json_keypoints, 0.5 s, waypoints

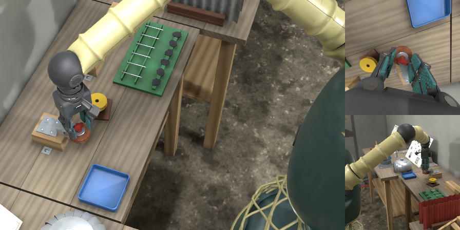R 743 235 107, 0 0 -100, 47 88 0, 40. Camera 239 833 1277, 21 -52 -83, -91 -42 4
{"arm": {"points": [743.7, 234.3, 227.2, 729.2, 208.1, 107.2, 757.4, 261.1, 107.3]}}

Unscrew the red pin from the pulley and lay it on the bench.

{"arm": {"points": [742.2, 233.3, 227.3, 732.2, 233.9, 107.3, 752.2, 233.9, 107.3]}}
